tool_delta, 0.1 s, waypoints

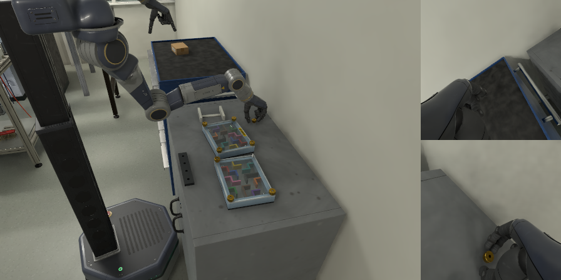R 186 626 988, 0 100 0, 91 0 42, 28, tips 15 25 124, 24 68 125, 6 68 125, -10 40 66, -22 39 59. L -221 341 1310, 0 100 0, -94 0 -33, 71, tips 15 12 123, 15 -104 124, 6 -44 74, -10 -41 66, -21 -39 60. Base. Camera 643, 0 60 80, 100 0 0

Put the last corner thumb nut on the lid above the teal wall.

R500500500500500500491t500505500i500496500m500495500r500500500l500500499 L501500500500500500499t500500501i500498500m500500500r500500500l500500500 B500500500
